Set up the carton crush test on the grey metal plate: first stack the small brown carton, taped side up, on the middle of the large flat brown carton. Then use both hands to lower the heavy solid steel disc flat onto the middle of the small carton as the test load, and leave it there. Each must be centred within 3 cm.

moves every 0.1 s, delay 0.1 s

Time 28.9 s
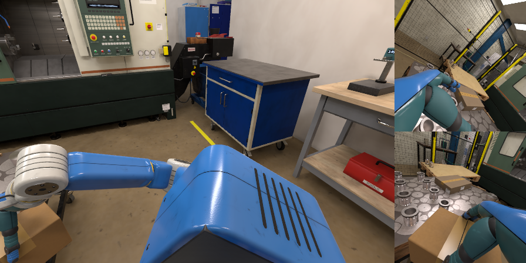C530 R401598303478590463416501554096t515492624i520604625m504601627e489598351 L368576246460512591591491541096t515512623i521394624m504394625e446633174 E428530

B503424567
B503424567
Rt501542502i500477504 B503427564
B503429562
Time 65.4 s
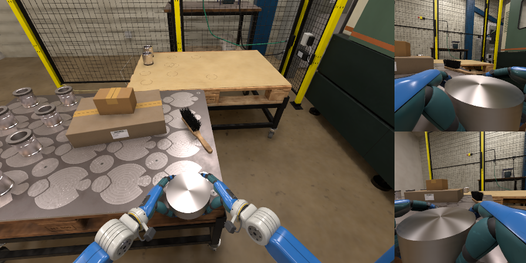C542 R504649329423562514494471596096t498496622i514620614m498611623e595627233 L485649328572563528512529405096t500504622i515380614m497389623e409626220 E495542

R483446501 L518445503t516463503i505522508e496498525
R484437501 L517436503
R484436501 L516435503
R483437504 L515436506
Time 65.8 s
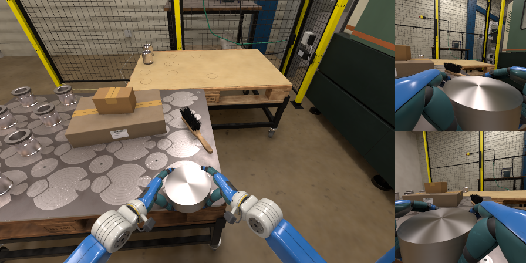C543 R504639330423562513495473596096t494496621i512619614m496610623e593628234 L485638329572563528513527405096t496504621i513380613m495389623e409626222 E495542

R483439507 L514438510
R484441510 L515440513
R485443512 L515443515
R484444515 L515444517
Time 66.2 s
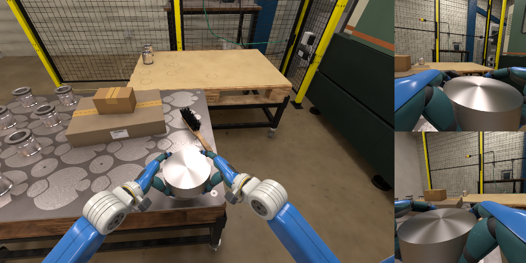C543 R503624335423562513495473596096t494496621i512619615m496610623e591629243 L485623334572563528513527405096t495504621i512381614m495389623e407626231 E495542

R482444517 L513444519
R482446517 L513445519
R482446517 L513445518
R483447515 L514446516
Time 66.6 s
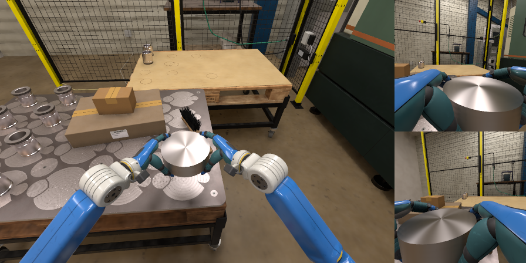C543 R502611345423562513496474596096t493496621i512619615m496610623e589627258 L484611344573563528513527405096t495504621i512381614m495389623e406623245 E495542

R483448512 L515446514
R483454507 L515452509
R483461501 L515460503
R484470494 L516469496
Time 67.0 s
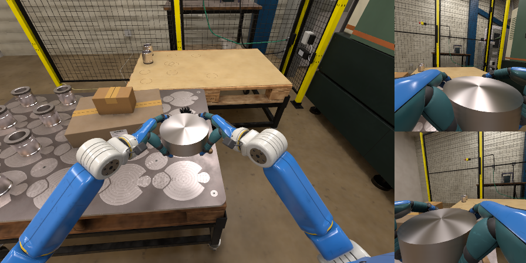C543 R502600353423562514496474596096t493496621i512619615m496610623e587623271 L483599353573563528513527405096t495504621i512381614m495389623e406618257 E495542

R484474491
hold
hold
B501503500
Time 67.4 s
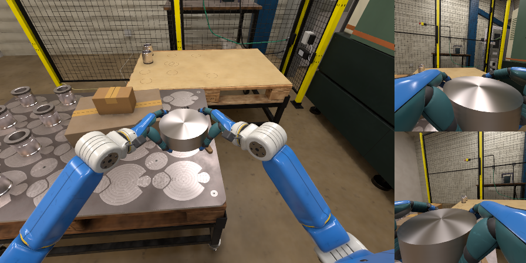C543 R501598355423562513496474596096t493496620i512619615m496610623e586622274 L483597354573563528513527405096t495504621i512381614m495389623e406617260 E495542

B503510500
B505521500
B508532499
B511542499
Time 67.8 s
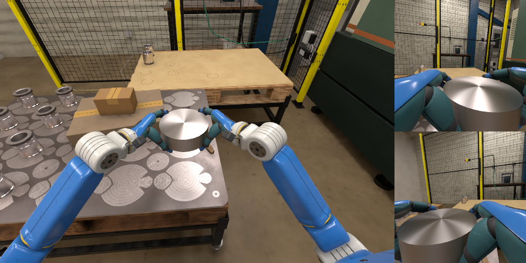C543 R501598355422562514496474596096t492496620i512619615m496610623e583622274 L482597354572563528513527405096t495504621i512381614m495389623e403618260 E495542

B514551500
B516559500
B517563499
B518567499
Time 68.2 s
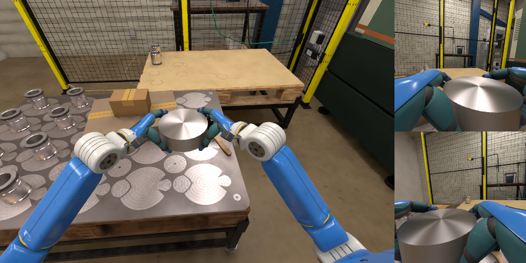C543 R500598355423562514496474596096t492496620i512619615m496610623e584622274 L482597354572563528514527405096t495504621i512381614m495389623e405618259 E495542

B518567499
B518567499
B517564499
B516561500
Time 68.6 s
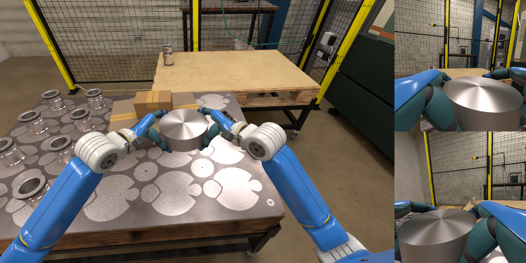C543 R501598355423562514496474596096t492496620i512619615m496610623e586622274 L483597354573563528514527405096t495504621i512381614m495389623e406618259 E495542

B515554500
B513546500
B510536500
B506525500
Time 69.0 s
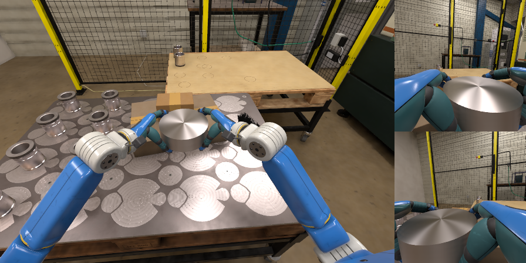C543 R502598355423562514496474596096t492496620i512619615m496610623e588622274 L483597354573562528514527405096t494504621i512381614m495389623e408618259 E495542

R491477488 Lt519463504 B503514499
hold
hold
hold
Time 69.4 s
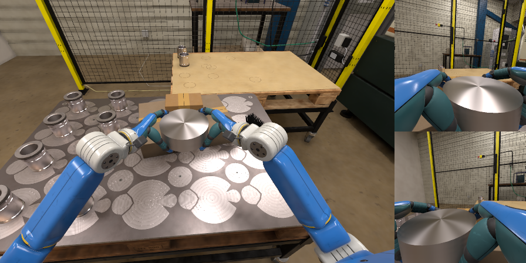C543 R502597355423562514496474596096t492496620i512619615m496610623e588622274 L484597354573562528514527405096t494504620i512381614m495389623e408618260 E495542

hold
hold
hold
hold
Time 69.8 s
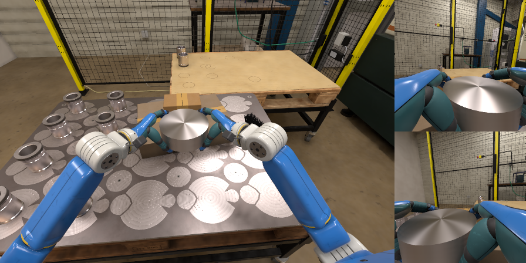C543 R501598355423562514496474596096t492496620i512619615m496610623e586622274 L483597354573563528514527405096t494504620i512381614m495389623e406618259 E495542

hold
hold
R485477494 L517476497
R484476502 L516475504
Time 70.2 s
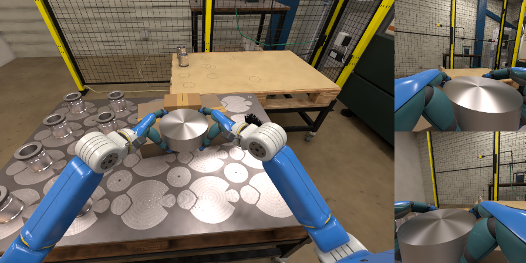C543 R501598355423562514496474596096t492496620i512619615m496610623e586622274 L483597354573563528514527405096t494504620i512381614m495389623e406618259 E495542

R482474513 L515473514
R480473522 L514472522
R479472527 L514470529
R478471530 L515469532
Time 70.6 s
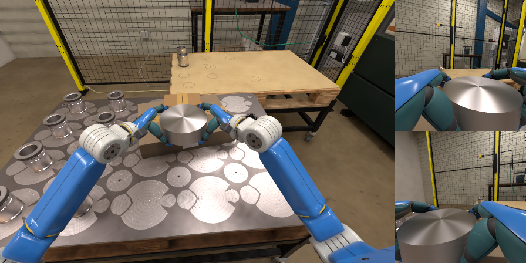C543 R500597363423562513496474596096t492496620i512619615m496610623e584620279 L482597362573563528514527405096t494504620i512381614m495389623e407615265 E495542

R478469529 L516468532
R478468529 L516467532
R478467528 L515466531
R477467529 L515465532
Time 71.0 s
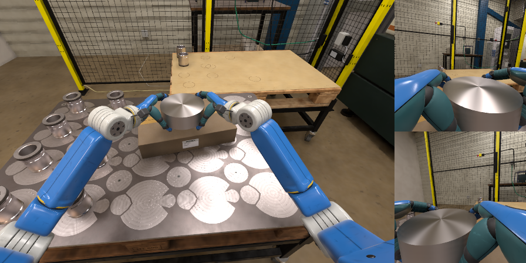C543 R499596377423562513496474597096t492496620i512619615m496610623e580613290 L480596376573563528514526404096t493504620i512381614m495389623e409609275 E495542

R476466529 L516465532
R477465529 L517465532
R477466527 L517465530
R477466524 L518465528
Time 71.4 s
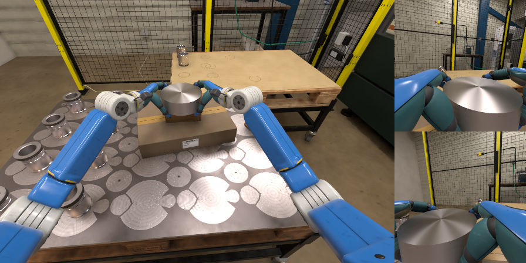C543 R496594395423562513496474597096t492496620i512618615m496610623e575605299 L478594394573563527513526404096t493504620i512381614m495389623e413601285 E495542

R477467521 L518467524
R477469515 L518470519
R477473510 L519473514
R477475507 L519474510
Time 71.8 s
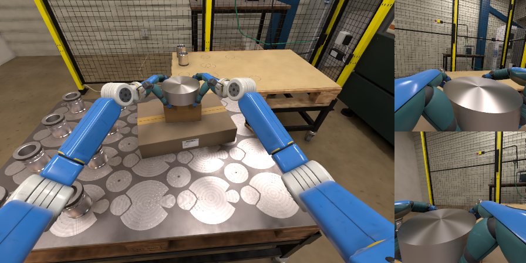C543 R495595408423562513495475597096t492496620i512618615m496610623e569597306 L476594408573563527513526404096t493504620i512381614m495389623e418594293 E495542

R479478501 L520477504
R480480495 L520480498
R481483490 L521483493
R481483487 L521483490
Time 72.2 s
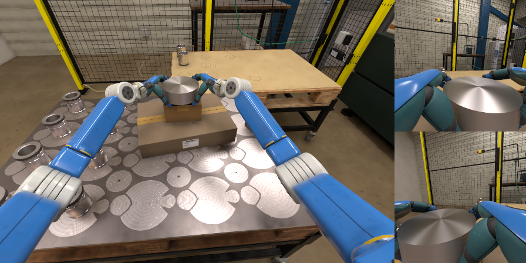C543 R494598414423562513495474597096t492496620i512618615m496610623e566594308 L475598414573563527513526404096t493504620i512381614m495389623e422591295 E495542

R481483486 L521483489
R481482486 L521482489
R481482487 L521482490
R481487488 L522487491
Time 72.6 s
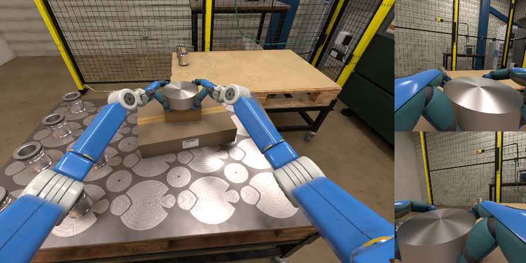C543 R494604415422562514496473596096t492497621i513619615m497610623e565596308 L475604414573562528513528405096t493504620i513381614m496389623e423594295 E495542

R480492489 L522492492
R479496489 L523496492
R479497489 L523498493
R479499490 L523499494
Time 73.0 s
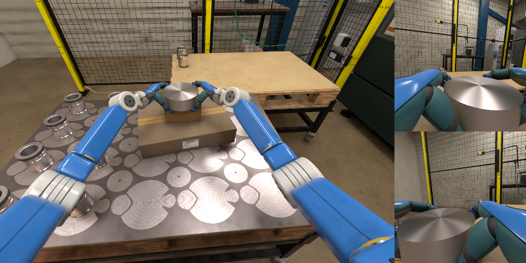C542 R494606417422561515495471596096t496499622i514619615m498611623e564597310 L475605416573562529512529405096t497502622i514380613m497388623e424594297 E495542

hold
R478498491
L524498495
hold
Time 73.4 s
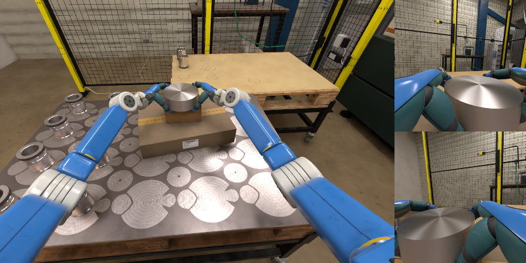C542 R494606417422561514495471595096t498500623i515620614m499612623e564597311 L474605416573562528512529405096t499501622i515379613m498387623e424594299 E495542

hold
R485497492 L516498494
R492497493t512527503i503481507m503486502 L510498494t511474503i503517507m504515503
R495497493t503509502i501494503m501495501 L507498494t503492502i501506503m501505501
R496497493t497498499i499502499m499501500 L506497494t497502499i498499499m499499499
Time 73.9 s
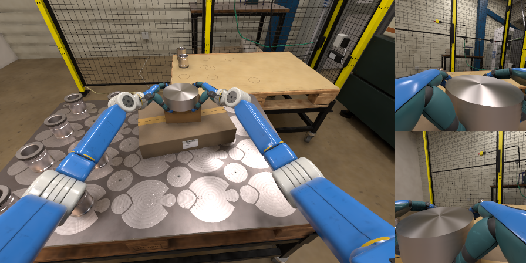C542 R495606417422561514494471595096t501501624i516620615m500612623e564597311 L474606416574562528511530405096t502500623i516379613m499387623e424594298 E495542

R497496494t496494497i499504497m499503498 L504497494t497505497i499497497m499497498
R500497496t498492497i500504496m500504497 L501497495t498507497i500496496m500497497
R503497497t504481494i504507493m503512489 L497497496t503519494i504496496m503487488
R505496498t511474490i506507493m504511488 L495496497t510525491i505496497m504488488
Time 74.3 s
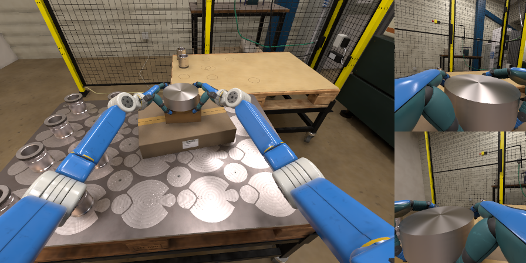C542 R495607416421561512492471595096t498495621i514625611m499617620e564597311 L474606415574562526509530405096t499506620i514373608m497381619e424595298 E495542

R508496498t511478491i506505496m504510490 L492497497t510520493i506496498m506491492
R512496498t509487493i503501500m503503497 L488497496t509512494i504498500m504499499
R521496498t512493496i501497504m502500501 L481496494t508506496i502500501m503502502
R528494497t505497497i500495505 L474494491t504504496i501502501
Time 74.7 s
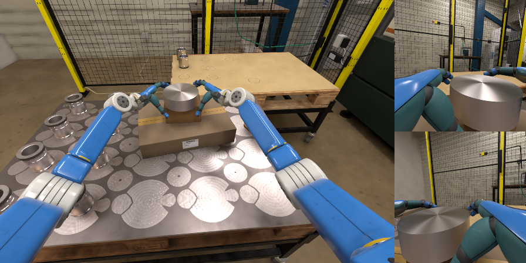C542 R498606416421561512491470595096t509471613i521631605m503628609e566598311 L471606415574561526509530405096t509529614i520369606m503371609e422595298 E495542

R533490493t500498497 L470491486t503502497i500504503
R536487488t499499499 L468485481i500504503e473502485
R535480481 L470479474t501500500e468502481
R532474474i501500500 L472474468e466502478
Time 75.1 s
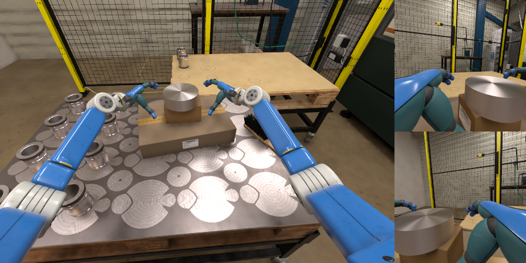C542 R512603413422561512492470595096t514467610i521626610m504626611e574599308 L459602409574561527509531405096t515533609i521373609m504373611e414597293 E495542

R530471467 L476473462e467503473
R528472462 L480473457
R524475457 L485475454
R521478454 L488477452
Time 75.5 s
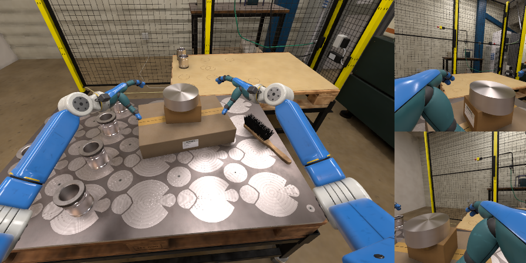C542 R524593401422561512492470595096t515467610i521626610m504626611e587602301 L450592394574562527509531405096t515533610i521374610m504373611e400598282 E495542

R519480454 L489478452
R518481457 L489478455
R514485466 L492483465
R509489477 L495489477
